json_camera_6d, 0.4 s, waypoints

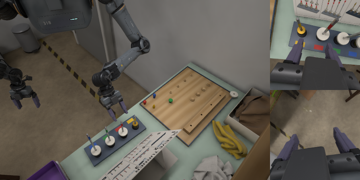R -609 90 981, 4 81 58, -100 7 -3, 94. L -77 128 880, 40 87 30, -77 50 -39, 60. Base. Camera 1632, -2 -64 -77
{"right": {"position": [-0.609, 0.090, 0.981], "rotation": [0.065, 0.582, -0.811, -0.997, 0.071, -0.030], "gripper": 0.094}, "left": {"position": [-0.077, 0.128, 0.880], "rotation": [0.489, 0.075, -0.869, -0.774, 0.496, -0.393], "gripper": 0.060}, "base": [0.000, 0.000, 0.000]}

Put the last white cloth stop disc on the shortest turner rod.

{"right": {"position": [-0.608, 0.089, 0.982], "rotation": [0.065, 0.582, -0.811, -0.997, 0.071, -0.029], "gripper": 0.094}, "left": {"position": [-0.029, 0.050, 0.922], "rotation": [0.563, 0.015, -0.826, -0.682, 0.574, -0.454], "gripper": 0.060}, "base": [0.000, 0.000, 0.000]}
